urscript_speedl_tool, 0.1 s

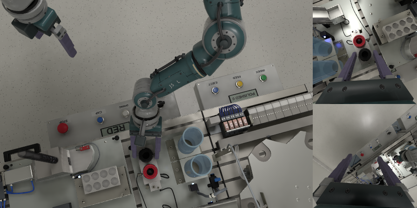R -226 622 304, 0 100 0, 87 0 -50, 80. L -30 872 81, -2 85 -53, -100 0 5, 52. Camera 1733, 0 97 25, 100 0 0

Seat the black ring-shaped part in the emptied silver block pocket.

speedl(in_tool([0.000, 0.000, 0.000, 0.00, 0.00, 0.00]), a=5) # right
rq_move(0) # right
speedl(in_tool([0.003, -0.001, -0.006, 0.00, 0.00, 0.00]), a=5) # left
rq_move(90) # left
